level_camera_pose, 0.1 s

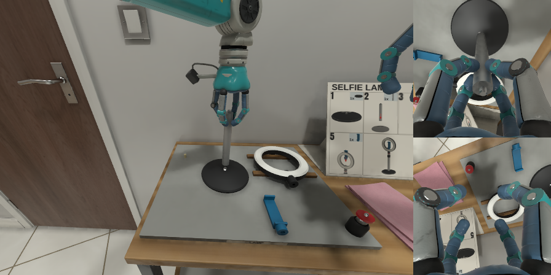R 267 31 176, 0 100 0, -41 0 91, 53, tips 0 -33 124, 33 0 123, 0 33 123, -33 0 123. L 55 140 349, 0 100 0, -84 0 54, 16, tips 0 14 123, 13 0 122, 0 -15 123, -15 0 123. Base. Head 3 29. Camera 334, 0 48 88, 100 0 0
R567508294500600500459500591053t500500500i500500500m500500500r500500500 L514535337500600500416500554016t500500500i500500500m500500500r500500500 B500500500 E500500

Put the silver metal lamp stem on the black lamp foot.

L514537336500600500416500554001t500489495i486501493m498516492r517500491 E499500
